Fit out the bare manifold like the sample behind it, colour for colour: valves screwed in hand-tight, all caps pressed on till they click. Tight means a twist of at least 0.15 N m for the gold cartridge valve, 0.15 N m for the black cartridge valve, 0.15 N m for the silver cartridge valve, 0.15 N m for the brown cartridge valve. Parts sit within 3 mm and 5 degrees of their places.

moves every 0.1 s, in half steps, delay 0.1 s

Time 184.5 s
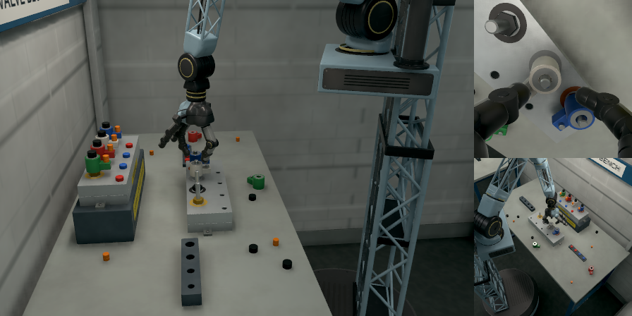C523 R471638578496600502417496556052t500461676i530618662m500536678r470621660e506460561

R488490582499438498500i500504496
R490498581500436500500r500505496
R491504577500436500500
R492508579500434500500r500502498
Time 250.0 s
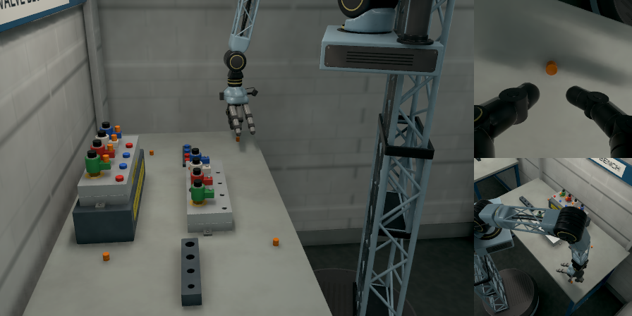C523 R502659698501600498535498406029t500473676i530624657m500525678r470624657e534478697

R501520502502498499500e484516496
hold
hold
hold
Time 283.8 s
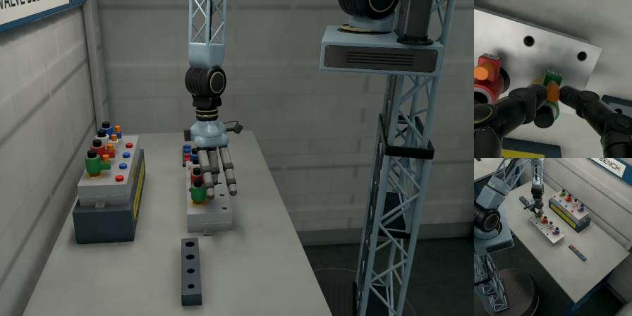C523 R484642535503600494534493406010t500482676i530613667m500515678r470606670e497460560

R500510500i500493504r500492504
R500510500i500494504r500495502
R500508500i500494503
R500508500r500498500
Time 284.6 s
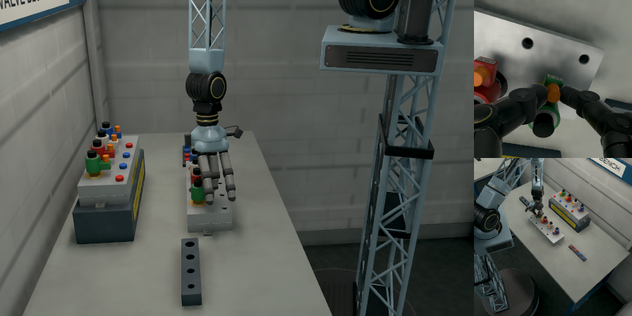C523 R484645535502600494534493406010t500483675i530599675m500516678r470594676e495463559

hold
hold
hold
hold
R499502502
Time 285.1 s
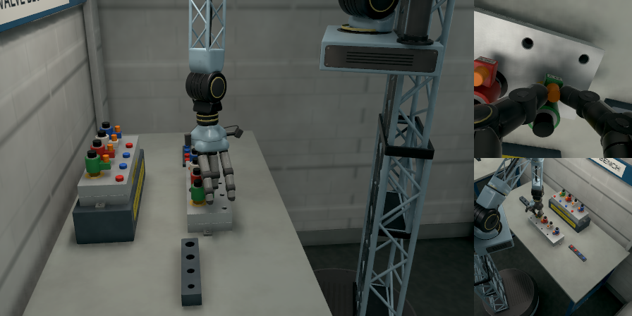C523 R484645535502600494534493406010t500483676i530595676m500516679r470594676e496462559

R497500505
hold
hold
hold
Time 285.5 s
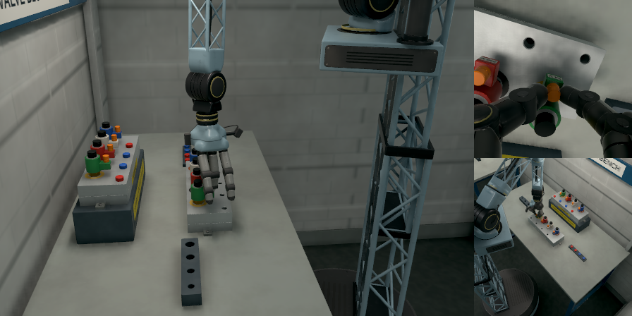C523 R484645535502600493534493406010t500483676i530595676m500516679r470594676e495462559

R500502500t500506498m500489496
R500504500t500501500m500499500
Rt500499500m500501500
R499502502
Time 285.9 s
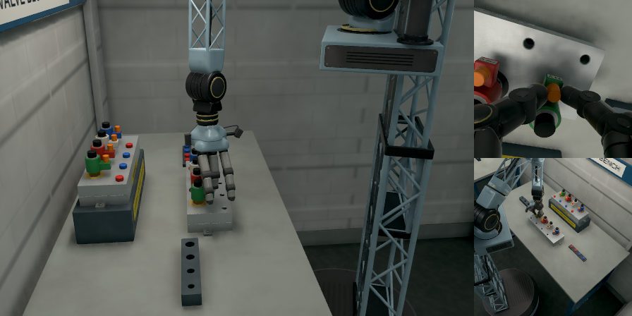C523 R484645535502600493534493406012t500482676i530595676m500517679r470594676e495462559

Rt500499500m500500499
R498496501t500498500i500502499m500500499r500502499
R500484500t500494500i500505498m500505500r500506498
R500468500502500501500t500491500i500514492m500507500r500517491
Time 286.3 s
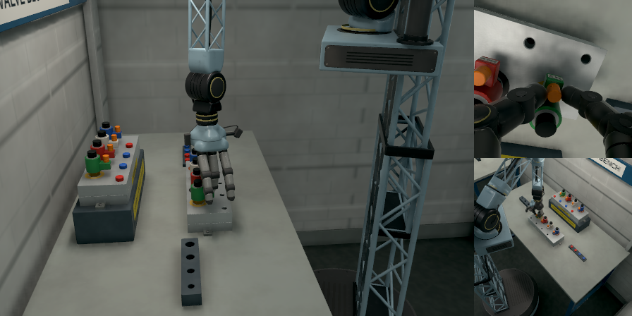C523 R484645535502600494534493406015t500481676i530596675m500519679r470595675e495462559

R500448500505500503500t500494500i500517490m500505500r500517490
R500438500509500504500t500498500i500516490m500502499r500516490
R500446500509500504500i500512492m500499499r500512492
R500462500507500502500i500509494r500509494
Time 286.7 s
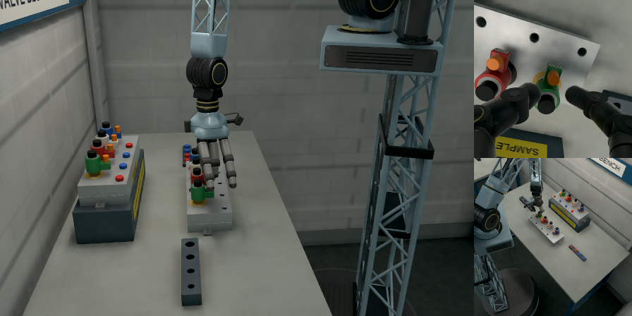C523 R484634536500600498534498406026t500474676i530614665m500524678r470614665e501453558

R500480500i500507495r500508494
Ri500507495r500506495
hold
hold
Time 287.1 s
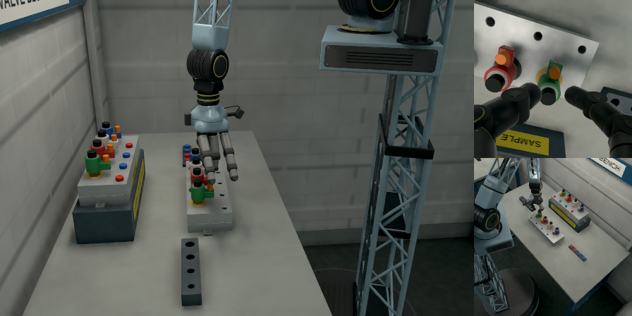C523 R484630536499600500534500406025t500475676i530623658m500523678r470623658e505449556

Rt500499500r500501499
Rt500490503m500509503
Rt500470507m500531506
Rt500446504m500553504
Rt500442498m500555498
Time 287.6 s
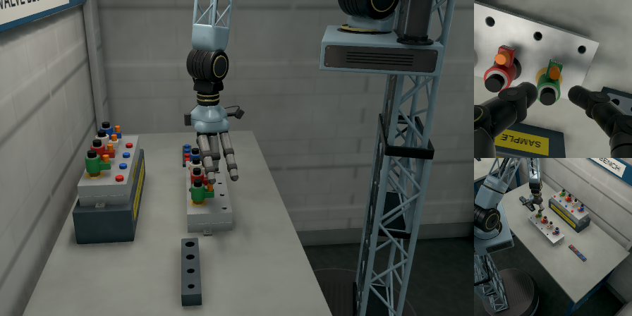C523 R484630536500600500534500406043t500466679i530625657m500533681r470624657e505449556

Rt500459495m500540494
hold
Rt500488495
hold
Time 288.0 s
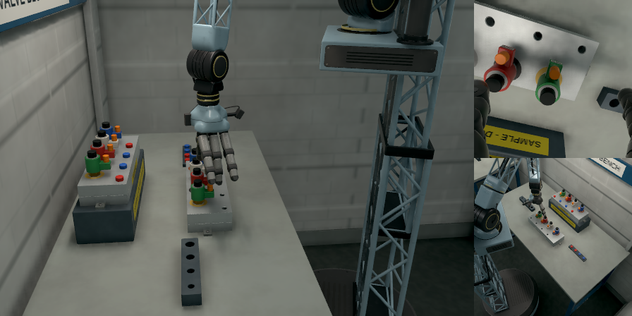C523 R484630536500600500534500406152t500413679i530625657m500588679r470624657e505449556

R501498502t500498498m500499499
R499492511500496500500t500504499m500495499
R496486524500492500500t500508500m500492500
R488490549500486500500t500510500m500491500
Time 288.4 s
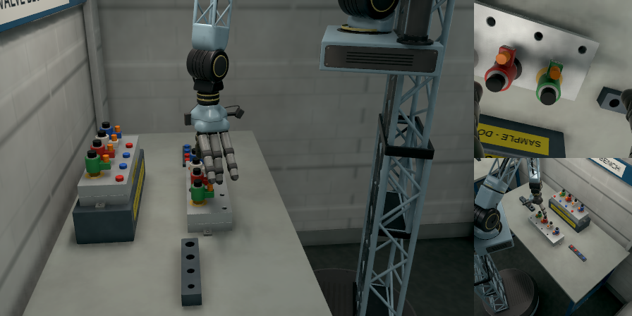C523 R484630536499600500535500406152t500410676i530625657m500588678r470624657e506448557

R481502575500480500500t500510500m500490500
R473512600500474500500t500509500m500489500
R471516617500468500500t500507499m500489499
R473520625500466500500t500506499m500489500
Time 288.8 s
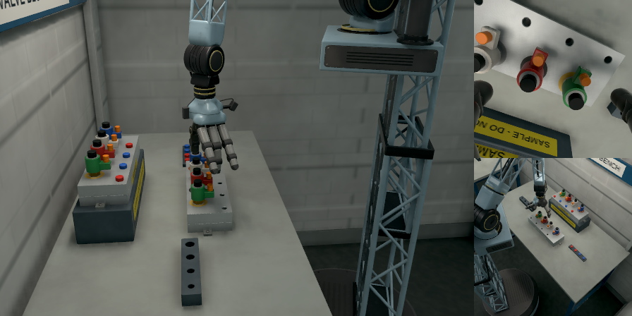C523 R480629551499600500548500412130t500421677i530625657m500575678r470624657e502448569

R471522626500466500500t500506499m500489500
R468524624500466500500t500507500m500489500
R469524626500466500500t500508500m500489500
R471524625500466500500t500509500m500488500
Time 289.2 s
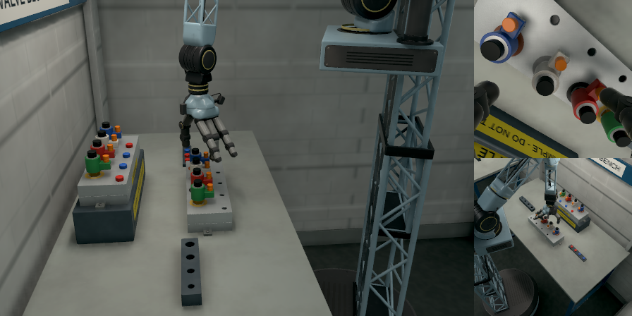C523 R474634577500600500569500428110t500429676i530625657m500562678r470624657e495452592

R470522624500468500500t500509500m500488500e491526606
R471526619500468500500t500509500m500488495e493530601
R468528614501468502500t500509500m500488490e500534610
R470536613501468502500t500509500m500489486e502544617
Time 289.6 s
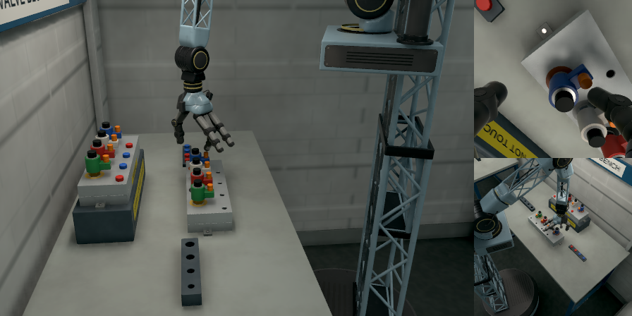C523 R468639602500600499585499447086t500438676i530625657m500547677r470624657e492458616

R472546615501468502500t500509500m500490487e506554616
R477558601501468502500t500509499m500490491
R478566582501472502500t500510495m500490496
R484568558500476500500t500511490m500491499
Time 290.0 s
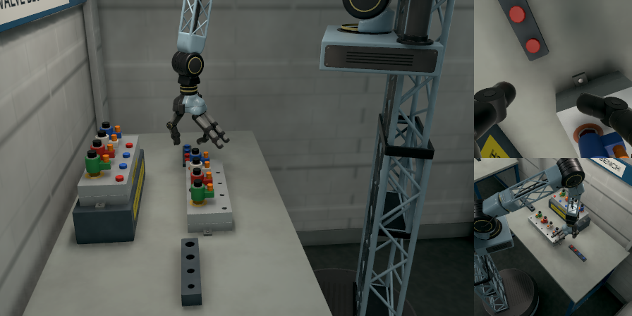C523 R462649626500600499595500469062t500447676i530625657m500533661r470624657e493469642

R489568536500480500500t500511485m500495500
R494556518502486501500t500511486m500496500
R498540507t500510491
R499522498501498502500t500508496
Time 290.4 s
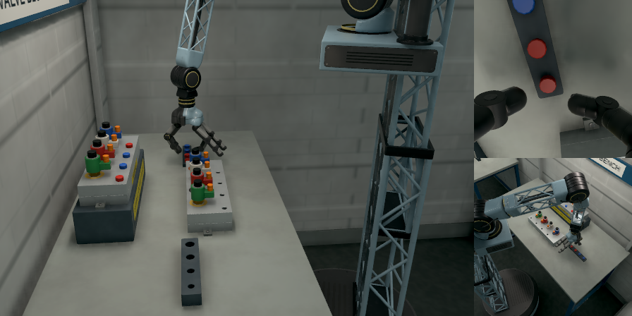C523 R459663635501600499599499484040t500462662i530625657m500525660r470624657e492483651

Rt500507499
Rt500506500
Rt500503500
Rt500503499i500499501m500496498r500498502
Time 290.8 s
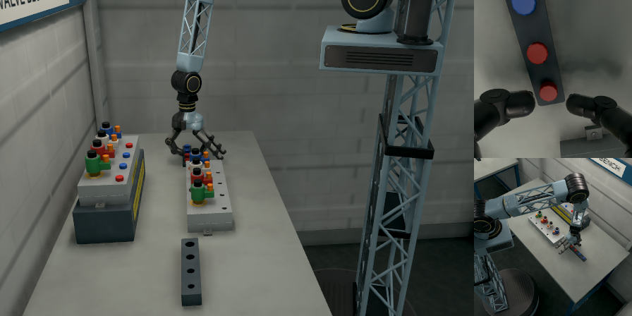C523 R459665635500600500599500485029t500471658i530625657m500523660r470624657e490486650

Rt500501500i500500499m500500499r500501500
Rm500499499
R498504499t500502501m500502501
R496510499i500505496
